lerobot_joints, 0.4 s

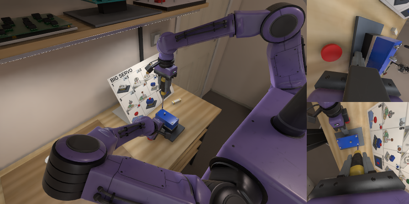R joints 156 -10 27 87 20 -80 138, 485 -22 1104, 0 0 -100, 100 8 0, 30. L joints 118 39 38 121 -49 -17 52, 418 46 889, 7 -63 -77, 8 -77 64, 0. Torso joints 751. Base. Camera 108 388 1523, 54 -49 -68, -67 -75 1
{"right_j1.pos": 156.0, "right_j2.pos": -10.0, "right_j3.pos": 27.4, "right_j4.pos": 87.0, "right_j5.pos": 20.0, "right_j6.pos": -79.6, "right_j7.pos": 137.8, "right_grip.pos": 32, "left_j1.pos": 118.0, "left_j2.pos": 39.3, "left_j3.pos": 38.3, "left_j4.pos": 121.1, "left_j5.pos": -48.6, "left_j6.pos": -17.3, "left_j7.pos": 51.6, "left_grip.pos": 0, "t1.pos": 751.0, "forward.pos": 0.0, "left.pos": 0.0, "turn_left.pos": 0.0}

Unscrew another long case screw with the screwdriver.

{"right_j1.pos": 155.2, "right_j2.pos": -10.4, "right_j3.pos": 27.2, "right_j4.pos": 87.5, "right_j5.pos": 19.5, "right_j6.pos": -78.0, "right_j7.pos": 137.2, "right_grip.pos": 22, "left_j1.pos": 117.6, "left_j2.pos": 38.8, "left_j3.pos": 38.2, "left_j4.pos": 120.7, "left_j5.pos": -48.7, "left_j6.pos": -17.2, "left_j7.pos": 51.6, "left_grip.pos": 0, "t1.pos": 750.7, "forward.pos": 0.0, "left.pos": 0.0, "turn_left.pos": 0.0}
